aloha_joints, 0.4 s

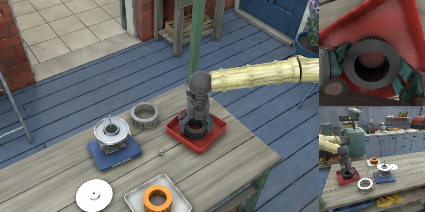R joints 123 53 56 102 -72 -79 -92, 741 -327 810, 0 0 -100, -72 -70 0, 92. Torso joints 402. Base. Camera 277 428 1808, 46 -53 -71, -75 -66 0
[2.152, 0.923, 0.970, 1.788, -1.262, -1.385, -1.610, 0.82, 0.402, 0.000, 0.000, 0.000]

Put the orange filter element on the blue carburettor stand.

[2.152, 0.923, 0.968, 1.789, -1.262, -1.383, -1.610, 0.95, 0.402, 0.000, 0.000, 0.000]
